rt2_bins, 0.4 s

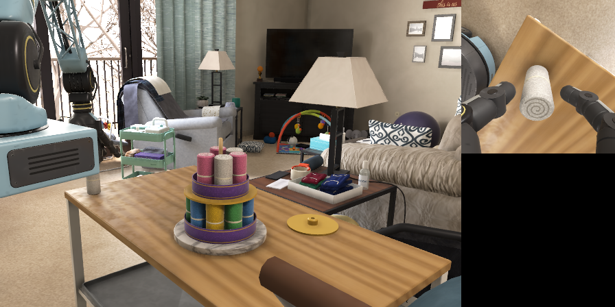R 512 471 95, 2 -4 -100, 94 33 0, 57, tips 0 -41 176, 30 124 157, 0 39 178, -30 121 160. Camera -226 -736 473, 75 61 -24, 64 -77 1

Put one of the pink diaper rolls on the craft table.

0 128 127 160 128 128 126 158 128 128 128 128 129 128 128 128 128 128 129 126
